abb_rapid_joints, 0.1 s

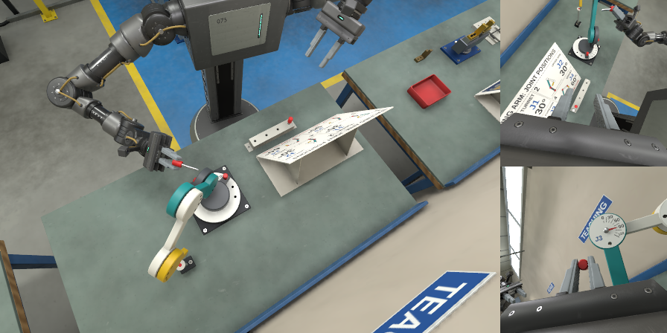R joints 22 71 -43 123 37 4 98, 542 -338 292, 75 47 48, 67 -54 -51, 17. L joints 132 39 -77 115 -70 34 124, 429 112 424, 24 -54 -81, -91 -41 1, 40. Torso joints 689. Base. Camera 843 -278 965, -31 18 -93, 35 93 7
T_ROB_R: MoveAbsJ [21.5,70.6,-43.0,123.1,36.7,4.0,98.2], vmax, fine, tool0;
T_ROB_R: g_MoveTo 16.8;
T_ROB_L: MoveAbsJ [132.4,39.2,-77.4,115.5,-70.1,34.2,123.8], vmax, fine, tool0;
T_ROB_L: g_MoveTo 39.7;
Set_torso [688.6];
Set_base [0.0,0.0,0.0];

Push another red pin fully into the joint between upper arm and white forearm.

T_ROB_R: MoveAbsJ [19.9,70.0,-41.0,119.6,41.3,1.1,95.9], vmax, fine, tool0;
T_ROB_R: g_MoveTo 0.0;
Set_base [0.1,0.0,0.0];
